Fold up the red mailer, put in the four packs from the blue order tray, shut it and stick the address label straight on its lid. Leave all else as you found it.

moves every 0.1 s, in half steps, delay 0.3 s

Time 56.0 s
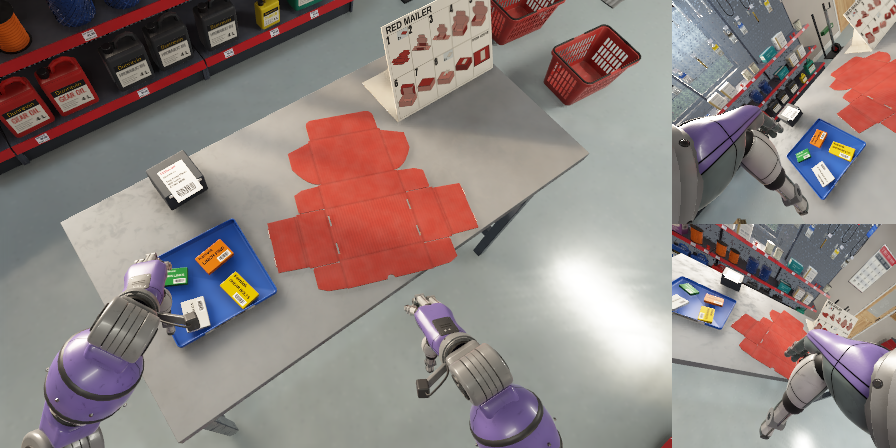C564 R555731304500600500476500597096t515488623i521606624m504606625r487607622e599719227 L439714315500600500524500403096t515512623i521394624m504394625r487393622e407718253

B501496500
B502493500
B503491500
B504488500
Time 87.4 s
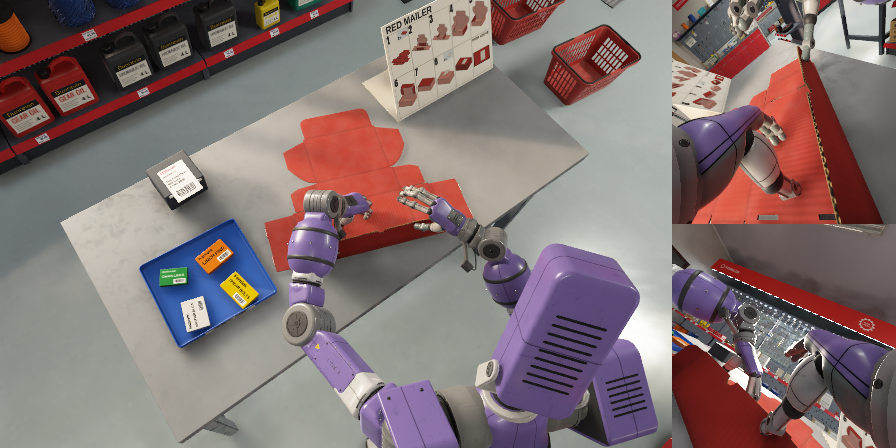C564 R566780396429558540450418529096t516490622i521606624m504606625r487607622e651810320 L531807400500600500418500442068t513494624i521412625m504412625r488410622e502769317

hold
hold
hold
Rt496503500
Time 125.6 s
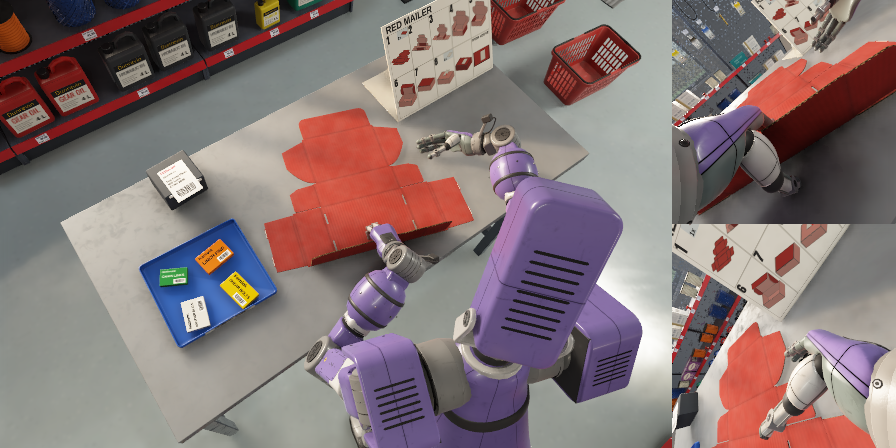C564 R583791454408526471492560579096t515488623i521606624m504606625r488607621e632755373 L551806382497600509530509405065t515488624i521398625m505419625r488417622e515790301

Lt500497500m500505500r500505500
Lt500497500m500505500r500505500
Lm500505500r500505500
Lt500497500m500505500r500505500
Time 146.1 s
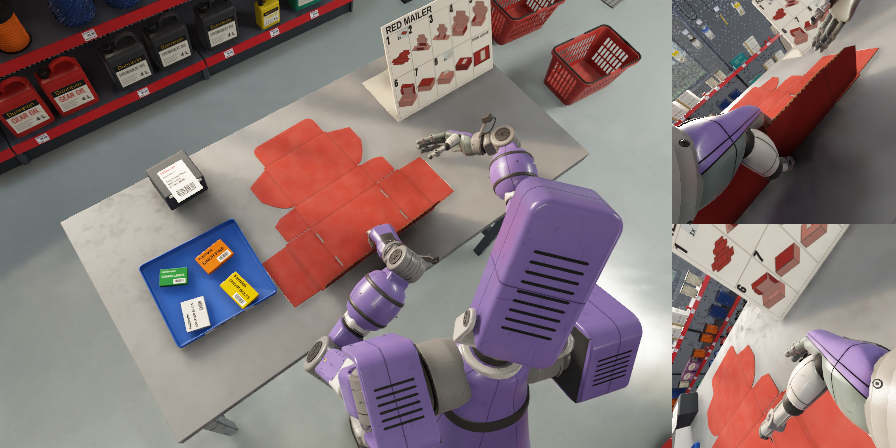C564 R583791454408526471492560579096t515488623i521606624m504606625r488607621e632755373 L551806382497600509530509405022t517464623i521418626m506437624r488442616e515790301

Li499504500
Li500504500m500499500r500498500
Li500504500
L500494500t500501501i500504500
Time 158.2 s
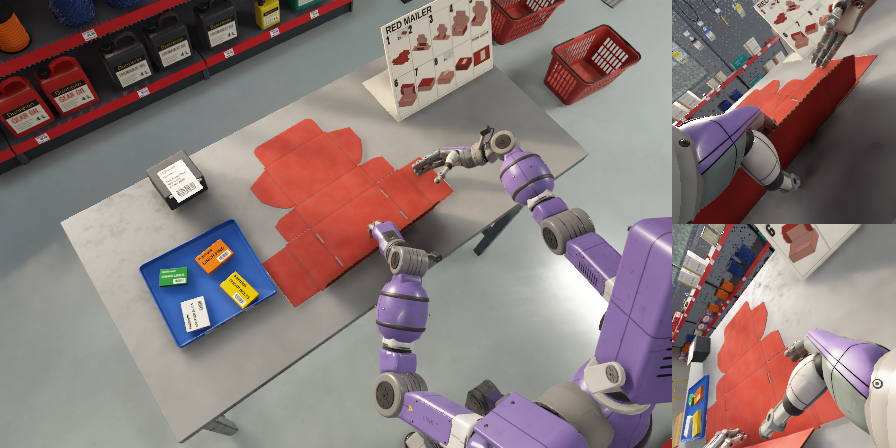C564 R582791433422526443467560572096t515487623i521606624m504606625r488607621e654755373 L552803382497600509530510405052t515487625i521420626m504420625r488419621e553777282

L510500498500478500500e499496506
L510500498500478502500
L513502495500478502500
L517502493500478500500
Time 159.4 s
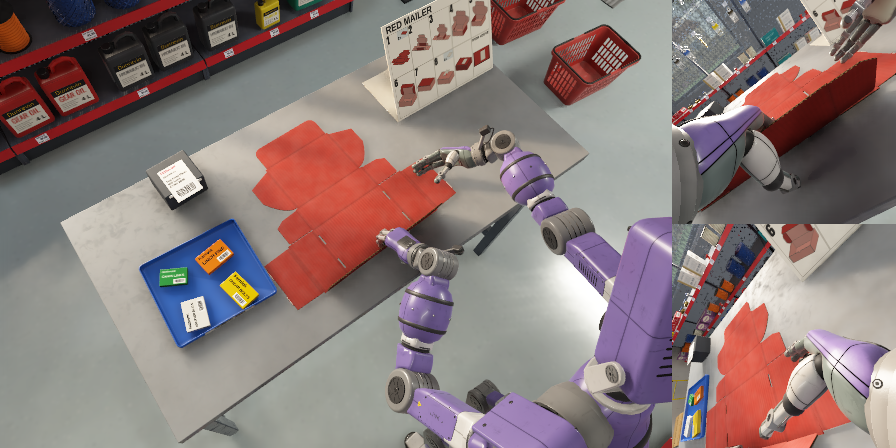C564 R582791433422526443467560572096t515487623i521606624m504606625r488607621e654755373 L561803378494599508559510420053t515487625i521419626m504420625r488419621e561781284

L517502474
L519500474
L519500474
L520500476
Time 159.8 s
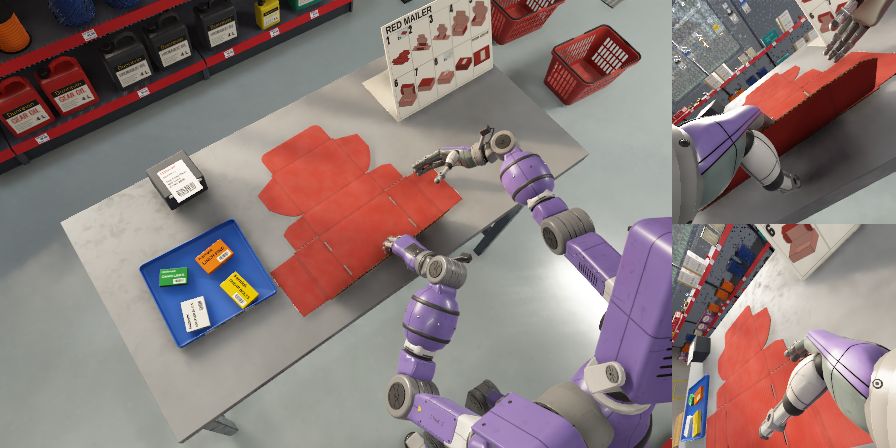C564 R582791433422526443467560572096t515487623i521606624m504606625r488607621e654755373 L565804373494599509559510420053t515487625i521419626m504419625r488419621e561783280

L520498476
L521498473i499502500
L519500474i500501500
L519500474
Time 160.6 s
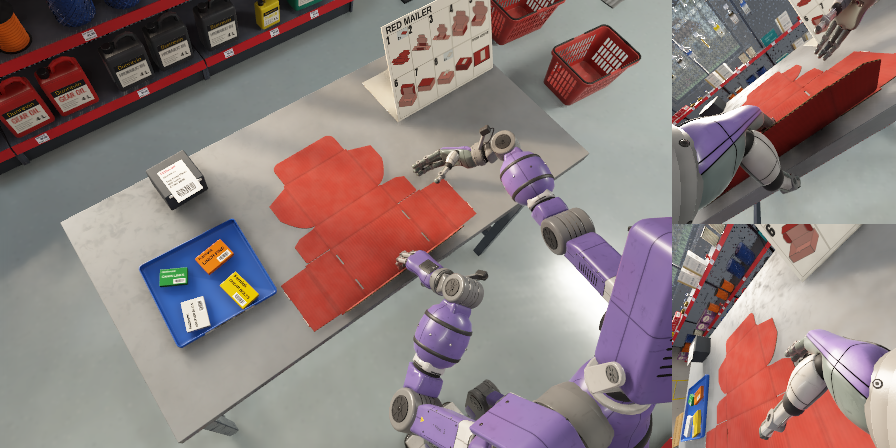C564 R582791433422526443467560572096t515487623i521606624m504606625r488607621e654755373 L573803362494599508559510420053t515487625i521419626m504419625r488419621e563787273

L517500474
L517500474
L517500474
L515500475
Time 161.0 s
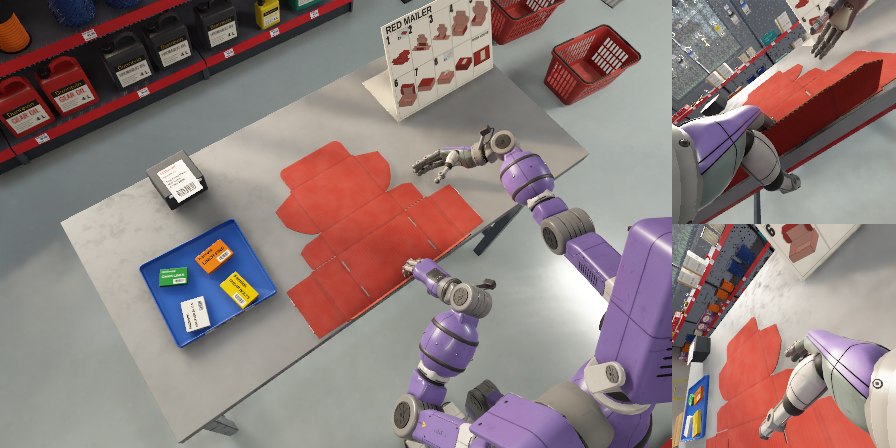C564 R582791433422526443467560572096t515487623i521606624m504606625r488607621e654755373 L577803357494599509558510420053t515487625i521420625m504419625r488419621e565789270

L512500479
L509500486i499501501
L507502493i500500501
hold
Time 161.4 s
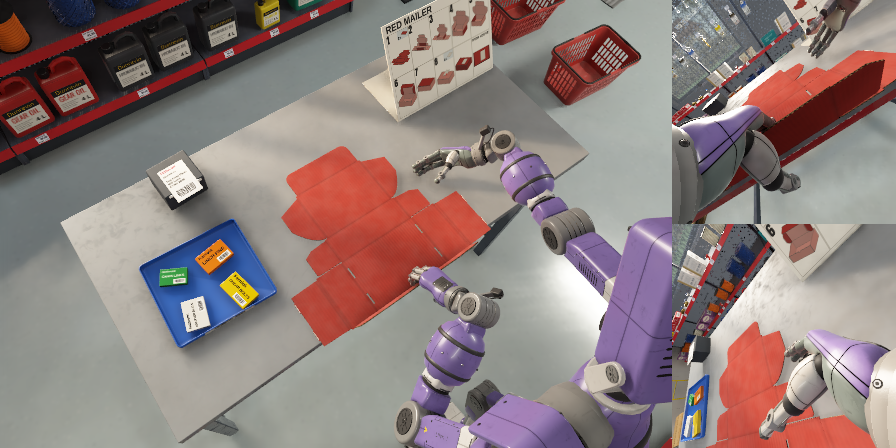C564 R582791433422526443467560572096t515487623i521606624m504606625r488607621e654755373 L581803351494599508558510420053t515487625i521420625m504419625r488419621e566790266

hold
hold
hold
hold
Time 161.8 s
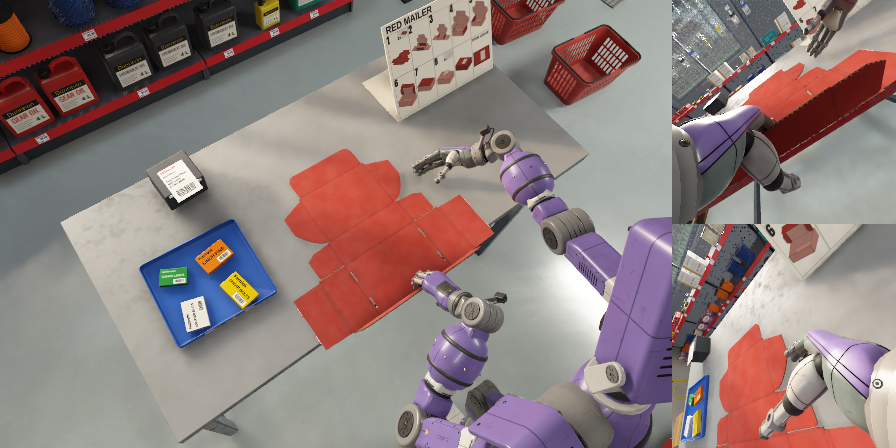C564 R582791433422526443467560572096t515487623i521606624m504606625r488607621e654755373 L582804349494599508559510420053t515487625i521419626m504419625r488419621e567791265

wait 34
L498504500
L498506500
L500508498
L500508498
L500508500
L500506500
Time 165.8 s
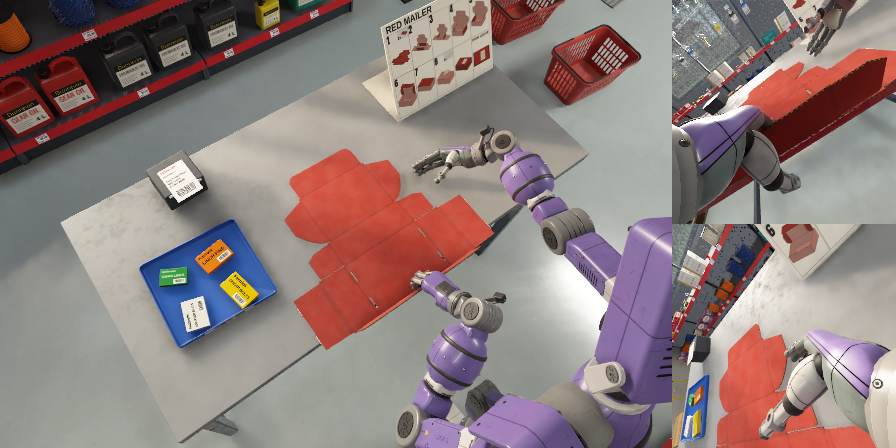C564 R582791433422526443467560572096t515487623i521606624m504606625r488607621e654755373 L582804349494599508559510420053t515487625i521420626m504419625r488419621e567791265

L500506500
L500508500
L500508500
L500508500
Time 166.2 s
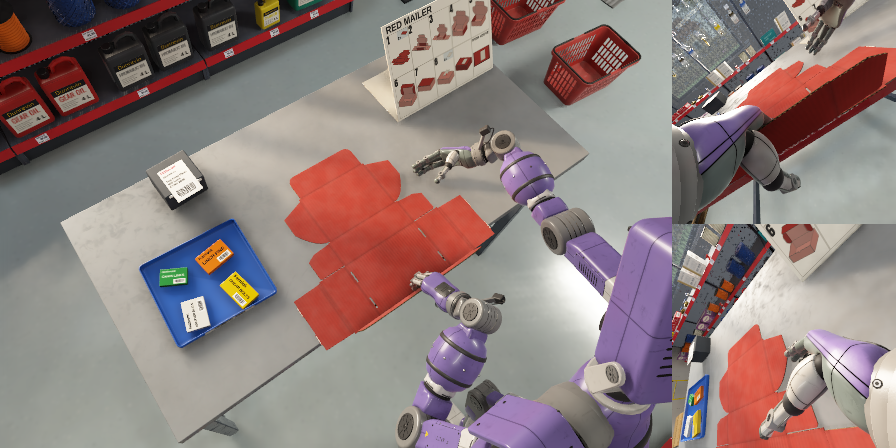C564 R582791433422526443467560572096t515487623i521606624m504606625r488607621e654755373 L582806349494599508559510420053t515487625i521420626m504419625r488419621e567791264

L500508500
L502508500
L502510500
L502512500
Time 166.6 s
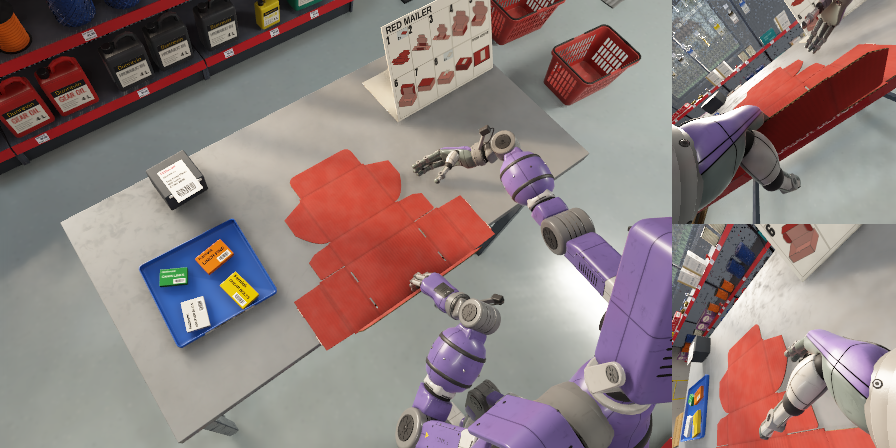C564 R582791433422526443467560572096t515487623i521606624m504606625r488607621e654755373 L582807349494599508558510420053t515487625i521420626m504419625r488419621e567791263

L502512500
L500510500m500501500
hold
hold
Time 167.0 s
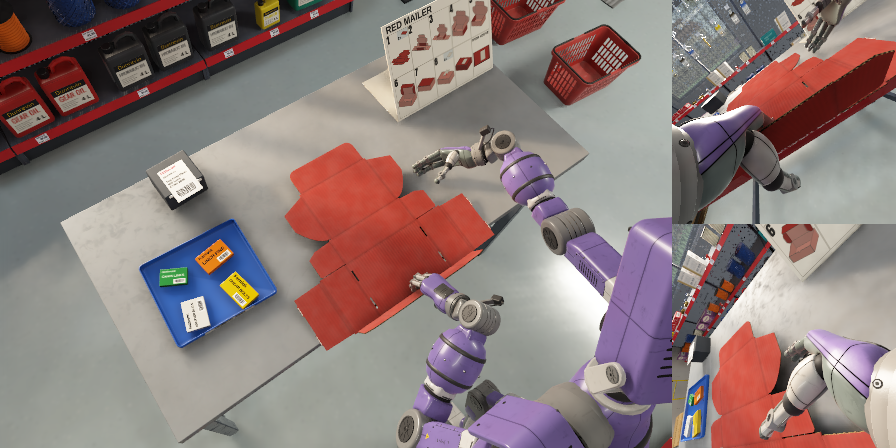C564 R583791433422526443467560572096t515487623i521606624m504606625r488607621e654755373 L582808349494599509559511420053t515487625i521419626m504419625r488419621e567791263

Lm500499500
Li500501499
hold
hold
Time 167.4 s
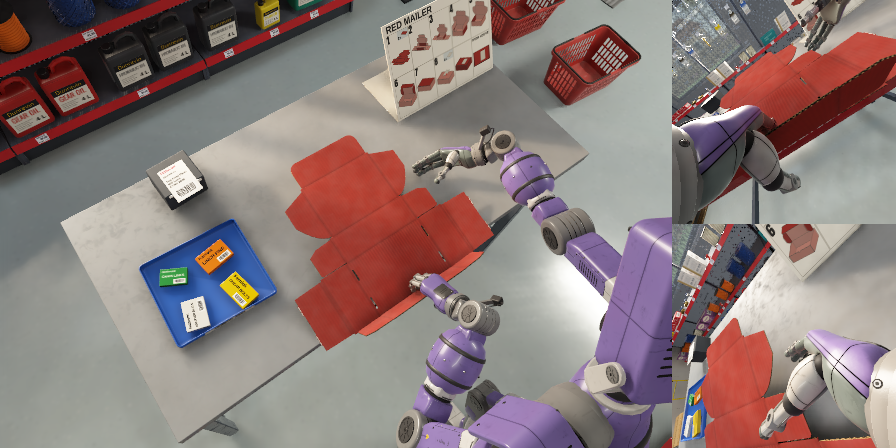C564 R583791433422526443467560572096t515487623i521606624m504606625r488607621e654755373 L582809349494599509559511420052t515487625i521419626m504420625r488419621e567791262

Li500501500
hold
Li500501501m500500501
hold
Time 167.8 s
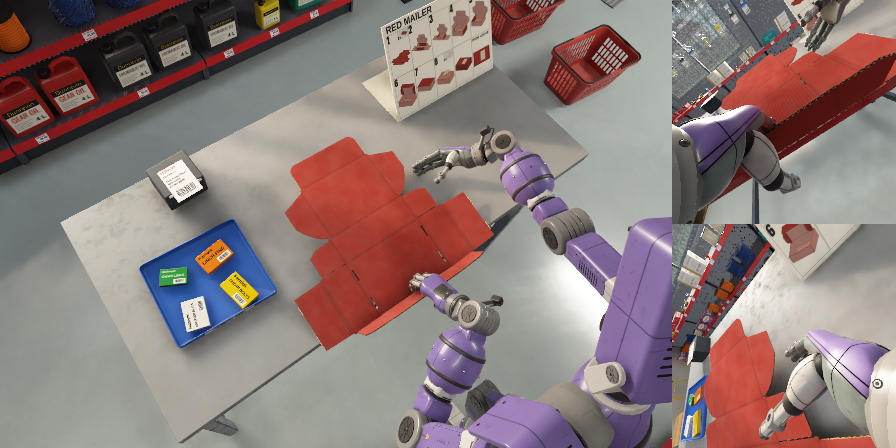C564 R583791433422526443467560572096t515487623i521606624m504606625r488607621e654755373 L582809349494599509558511420052t515487625i521420625m504420625r488419621e567791262

hold
hold
hold
hold
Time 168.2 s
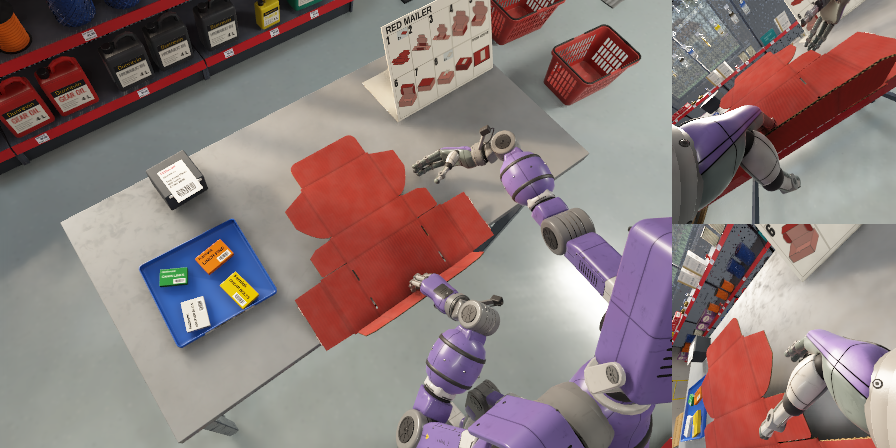C564 R583791433422526443467560572096t515487623i521606624m504606625r488607621e654755373 L582809349494599509558511420052t515487625i521420625m504420625r488419621e567791262

hold
Li501500500
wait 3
Li500499500m499500500
hold
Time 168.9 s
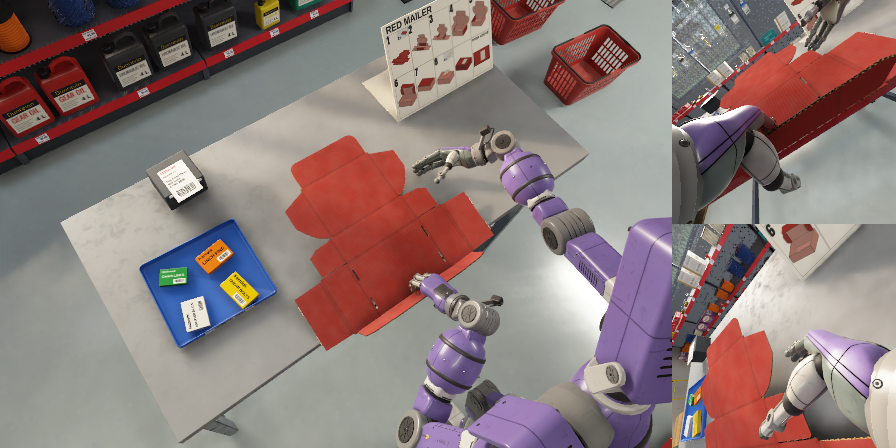C564 R583791433422526443467560572096t515487623i521606624m504606625r488607621e654755373 L582809349494599509558511420052t515487625i521420625m504420625r488419621e567791262

hold
Li500499500
hold
hold
L500504500
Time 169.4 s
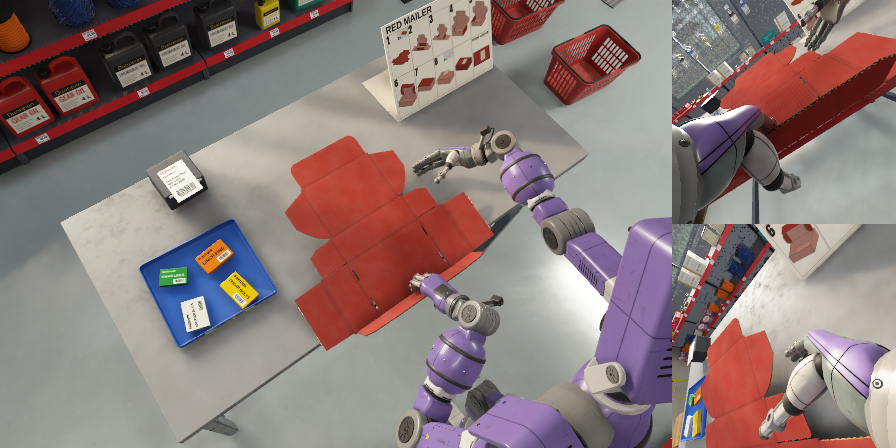C564 R583791433422526443467560572096t515487623i521606624m504606625r488607621e654755373 L582809349494599509558511420052t515487625i521420625m504420625r488419621e567791262

hold
Lm501500500
hold
hold
hold
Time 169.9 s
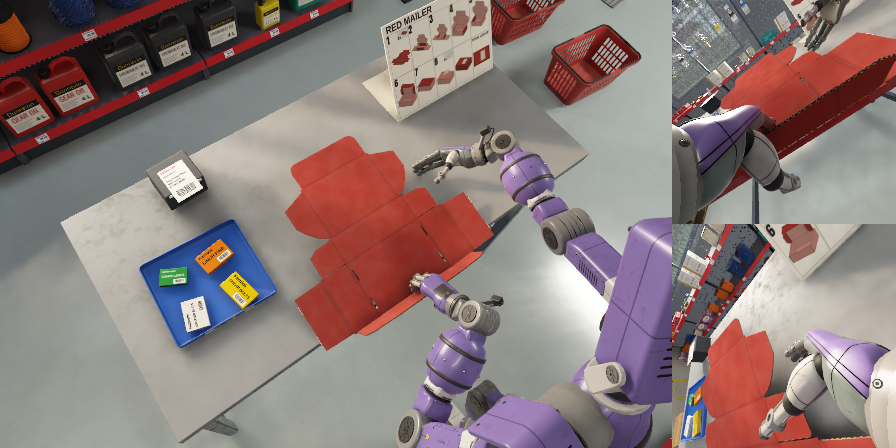C564 R583791433422526443467560572096t515487623i521606624m504606625r488607621e654755373 L582809349494599509558511420052t515487625i521420625m503420625r488419621e567791262

hold
Lm500499500
hold
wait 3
Li500499501
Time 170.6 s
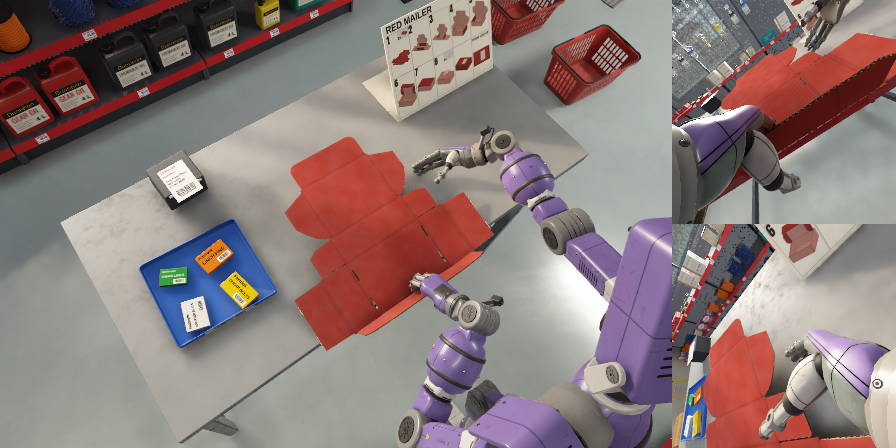C564 R583791433422526443467560572096t515487623i521606624m504606625r488607621e654755373 L582809349494599509558511420052t515487625i521420625m504420625r488419621e567791262

hold
hold
hold
Lm500501500
hold
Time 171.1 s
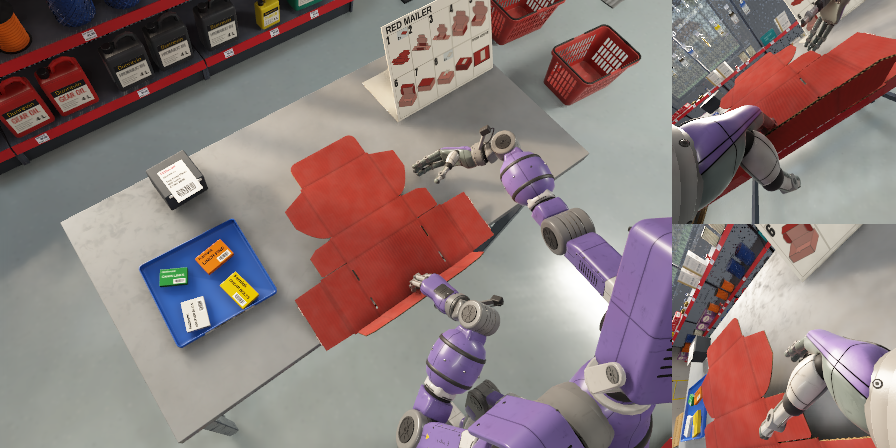C564 R583791433422526443467560572096t515487623i521606624m504606625r488607621e654755373 L582809349494599509558511420053t515487625i521420626m504419625r488419621e567791262

L500506500
L500508500
Li500498499
hold
L498506500
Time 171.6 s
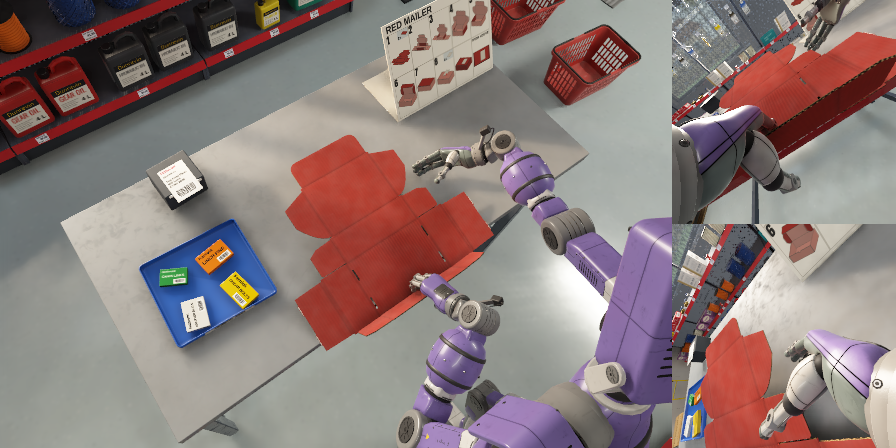C564 R583791433422526443467560572096t515487623i521606624m504606625r488607621e654755373 L582809349494599509558511420052t515487625i521420626m504420625r488419621e567791262

hold
hold
hold
L500504500i500499501
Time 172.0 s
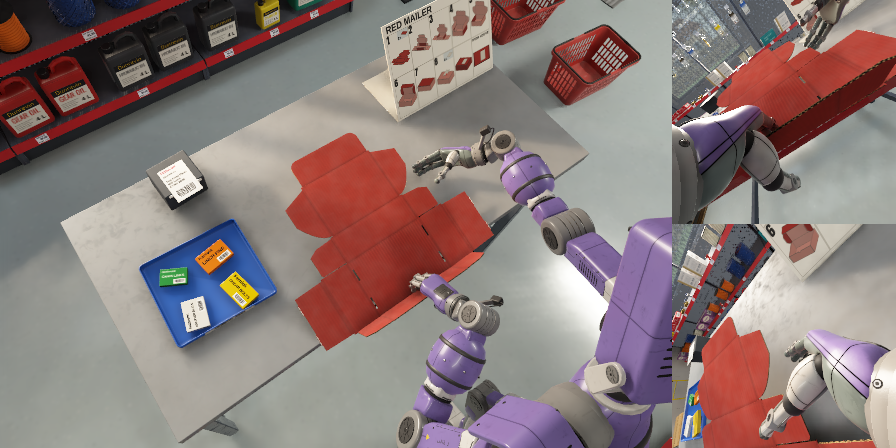C564 R583791433422526443467560572096t515487623i521606624m504606625r488607621e654755373 L582809349494599509558511420052t515487625i521419625m504420625r488419621e567791262

hold
hold
hold
hold
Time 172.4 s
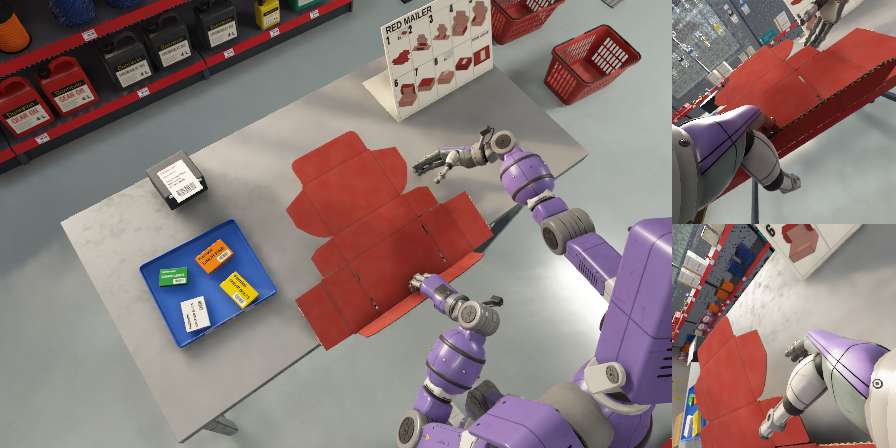C564 R583791433422526443467560572096t515487623i521606624m504606625r488607621e654755373 L582809349494599509558511420052t515487625i521419625m504420625r488419621e567791262

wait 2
Li501500500
hold
R498500498
R491500494
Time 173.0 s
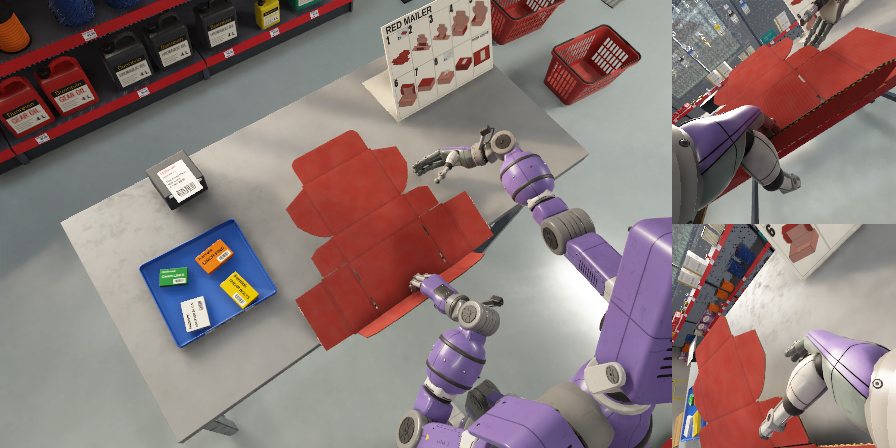C564 R583791433422526443467560572096t515487623i521606624m504606625r488607621e654755373 L582809349494599509558511420052t515487625i521419625m504420625r488419621e567791262

R481500487
R474500481
R469500478
R467500476500502500500
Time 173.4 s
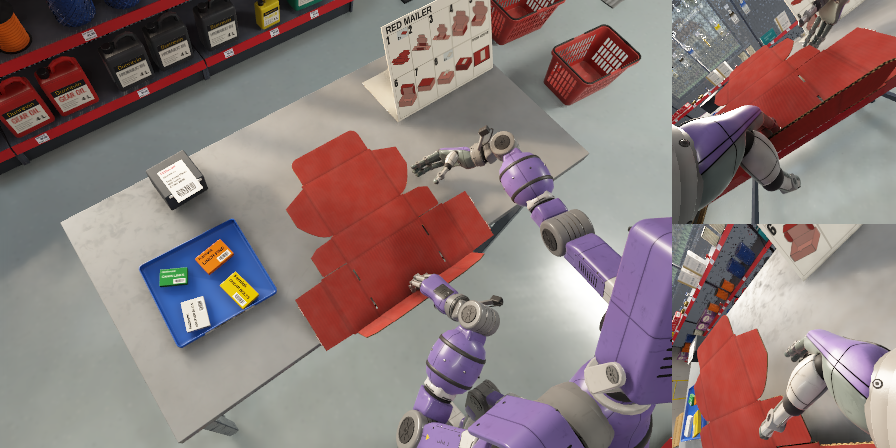C564 R581791432422526443467560572096t515487623i521606624m504606625r488607621e654756373 L582809349494599509559511420052t515487625i521420625m504420625r488419621e567791262

R467500476
R465502476
R465502478
R465502476
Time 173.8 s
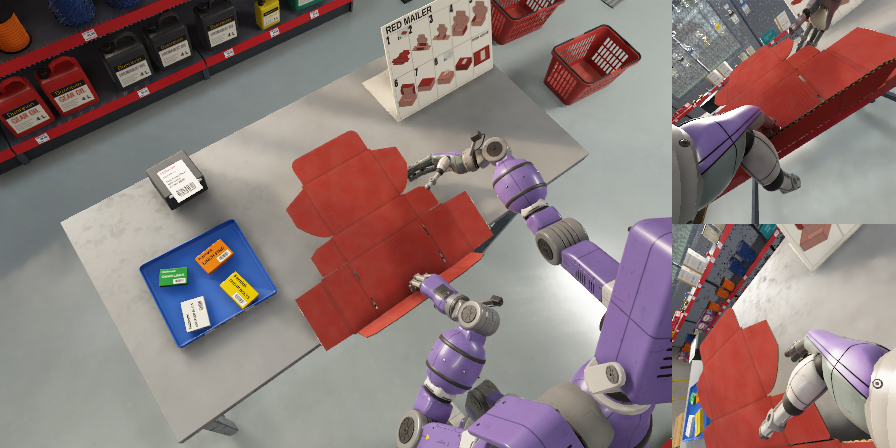C564 R575791428422526443468560573096t515487623i521606624m504606625r488607621e653761369 L582809349494599509559511420052t515487625i521420625m504420625r488419621e567791262

R469502478500502500500
R474500481
R483500485
R491500494
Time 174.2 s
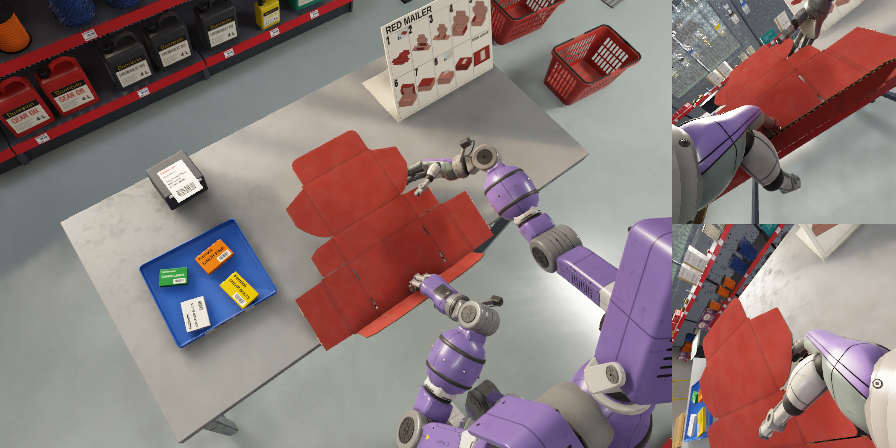C564 R568791423422526444468560573096t515487623i521606624m504606625r488607621e650764366 L582810349494599509559511420052t515487625i521420625m504420625r488419621e567791262

R498500500 Li499500500
hold
hold
R500500500i501500500
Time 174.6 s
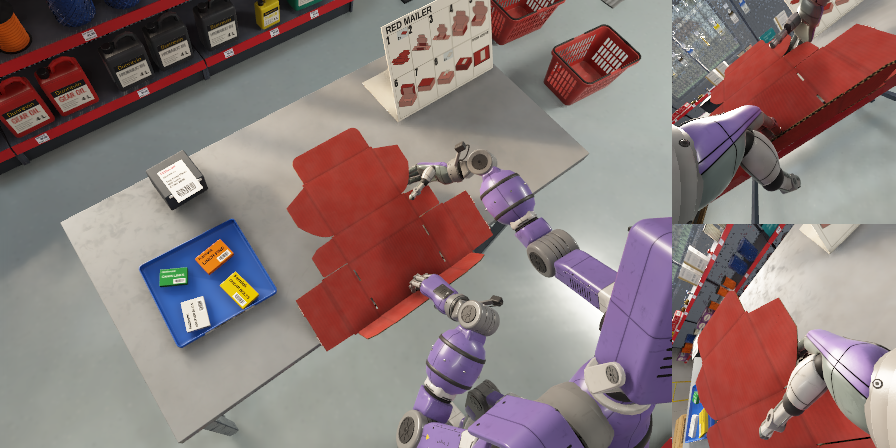C564 R564791420421526444468560573096t515487623i521606624m504606625r488607621e649766364 L582810349494599509559511420052t515487625i521420625m504420625r488419621e567791262

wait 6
Ri499500500
hold
hold
Li500500501
hold
hold
hold
hold
Li500499499
hold
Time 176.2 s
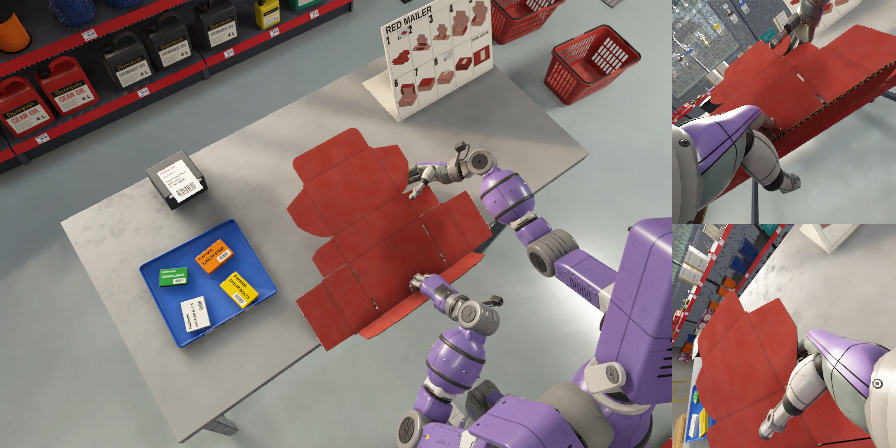C564 R565791420421526444468560573096t515487623i521606624m504606625r488607621e649766364 L582810349494599509558511420052t515487625i521420626m504420625r488419621e567791262

hold
hold
Ri501500500
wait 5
Ri499500500
hold
hold
hold
L498496500t500502499i500498501m500498500r500498500
L496490501t500507499i500491500m500492500r500492500
Ri501500500 L495482503498502498500t500513500i500484500m500487500r500487500
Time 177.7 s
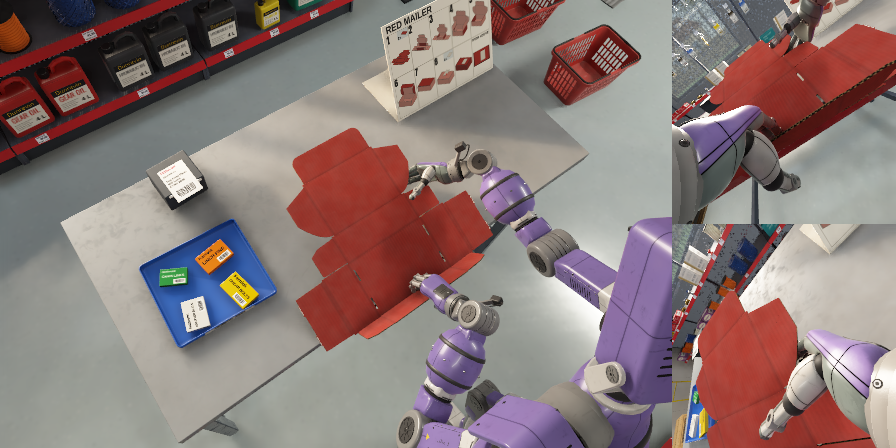C564 R565791420421526444468560573096t515487623i521606624m504606625r488607621e649766364 L582810349494599509558510419052t515487625i521420625m504420625r488419621e567791262

L493478504495504497500t500516500i500484499m500484500r500484500
L489478504493506497500t500515500i500488500m500483500r500483500
L485478505493506495500t500513499i500493500m500487500r500490500
L481484506493506495500i500494499r500493500
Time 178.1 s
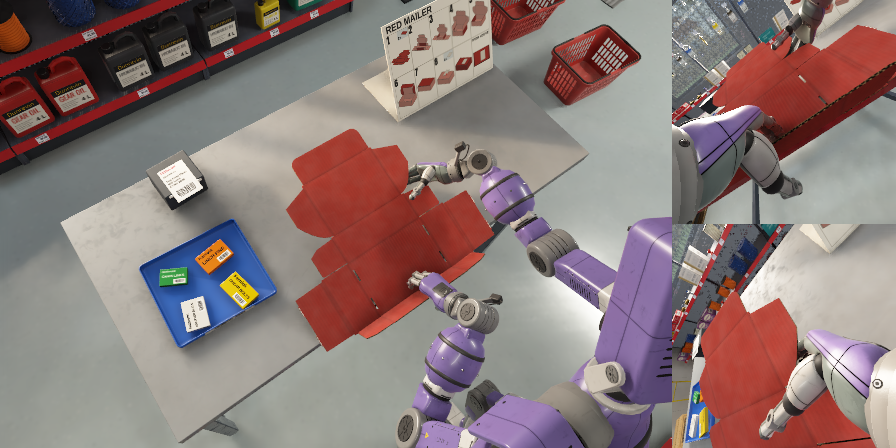C564 R565791420421526444468560573096t515487623i521606624m504606625r488607621e649766364 L581807350495600507558509419074t515497625i521407626m504410625r488409622e567791263

L476490505493508495500
L475496505491508496500
L477500507491506494500
L481508508493504495500
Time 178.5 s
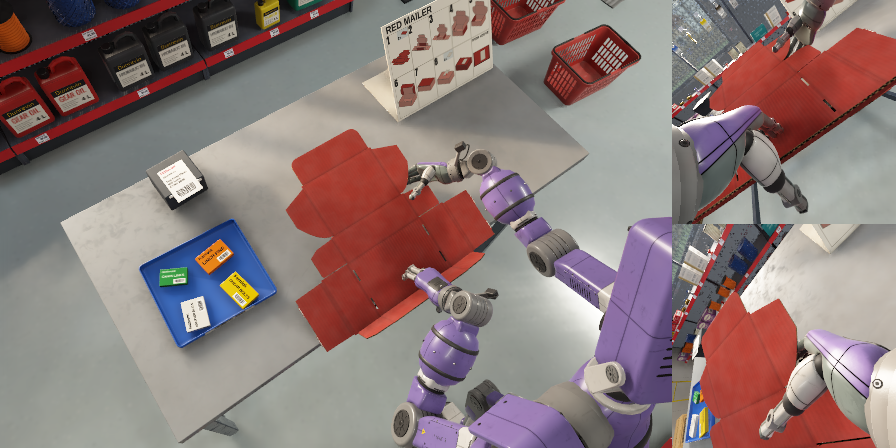C564 R565791420421526444468560573096t515487623i521606624m504606625r488607621e649766364 L578804350498600502554503416096t515511623i521396625m504394625r487394622e564789266

L487516507495502497500
L495518503
Ri500499500 L496518501498500498500
Lm499497500
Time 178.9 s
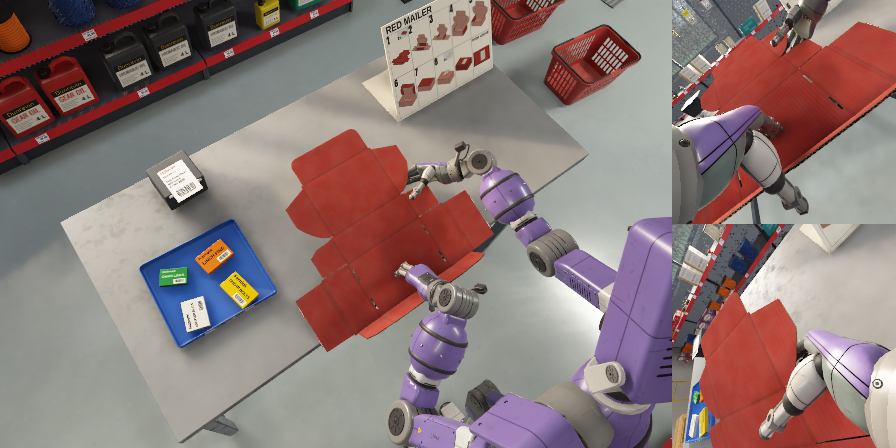C564 R565791420421526444468560573096t515487623i521606624m504606625r488607621e649766364 L574804352502600497551496414096t515512623i521394624m504395625r487393622e561787268

hold
Lm499496501
Lm499495501
Ri500498500
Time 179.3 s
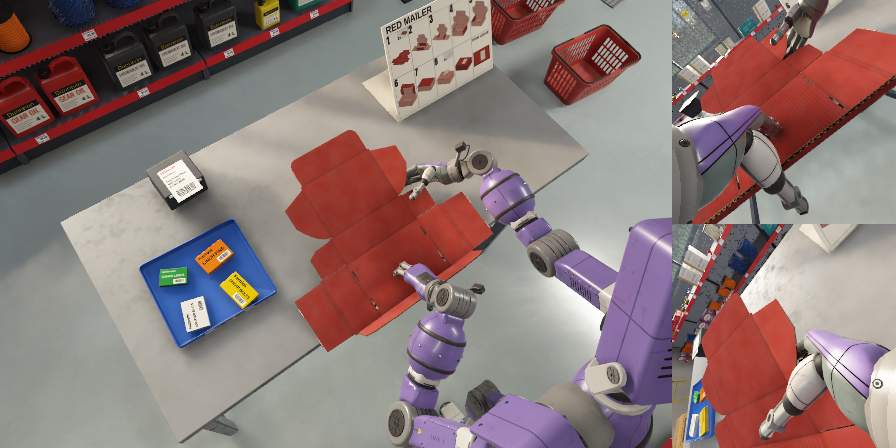C564 R565791420421526444468561573096t515487623i521605624m504606625r488607621e649766364 L573805352501600498550497414096t515512623i521394624m504396625r487393622e561787268

Ri500497501 Lm499494500
Ri500496501 L498514498m499494500
Ri500495501 L500518498
Ri501495501 L500522498m499493500
Ri501496501 L498522498m499493500
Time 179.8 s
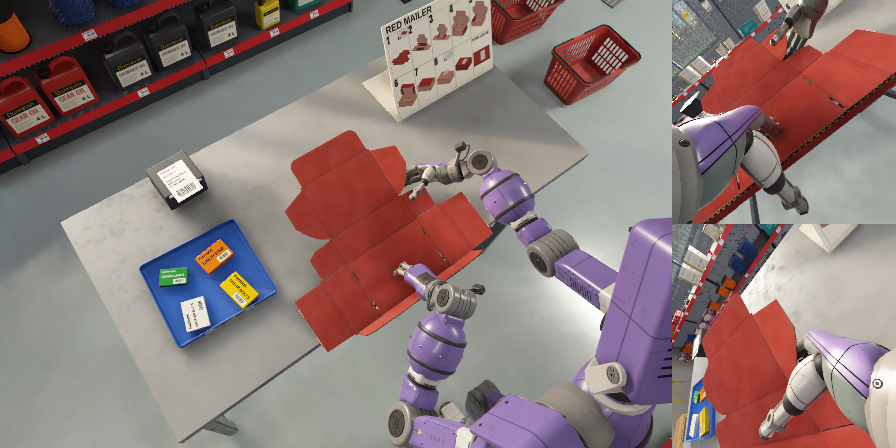C564 R565791420421526444468561573096t515487623i521604624m504606625r488607621e649766364 L573805352501600498550498414096t515512623i521394624m504396625r487393622e561788267

Ri501496502 L498522498
Ri500495502 L498522498m500493500
Ri500495501 L498524498
Ri500495501
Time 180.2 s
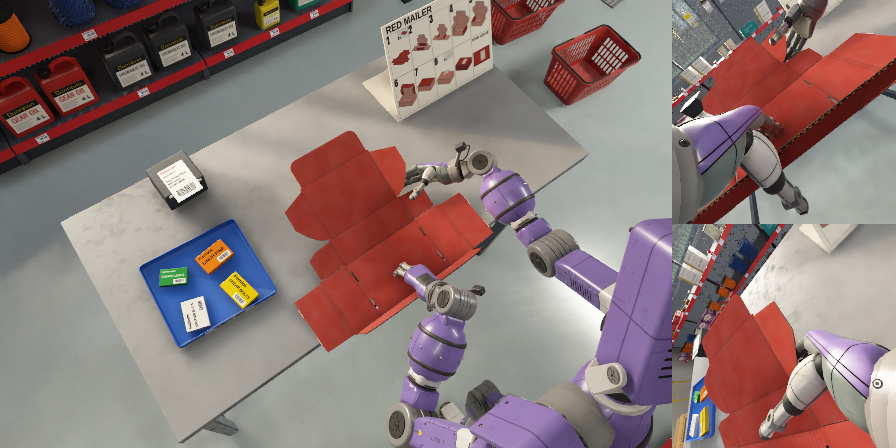C564 R565791420421526444468561573096t515487623i521599625m504606625r488607621e649766364 L573806352501600499550499414096t515512623i521394624m504395625r487393622e561788267

L498524498m500492500
Ri501495501
Ri501497501
hold
